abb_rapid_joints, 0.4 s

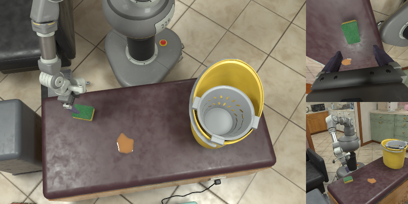R joints 109 69 26 86 -21 38 -104, 63 -518 147, 21 11 -97, -42 91 1, 94. Torso joints 8. Camera 585 -679 1368, -20 27 -94, 80 60 0
MoveAbsJ [108.9,69.3,25.9,85.5,-21.0,37.6,-104.2], vmax, fine, tool0;
g_MoveTo 94.0;
Set_torso [7.9];

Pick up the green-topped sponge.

MoveAbsJ [109.6,78.4,26.8,72.6,-21.8,42.4,-110.6], vmax, fine, tool0;
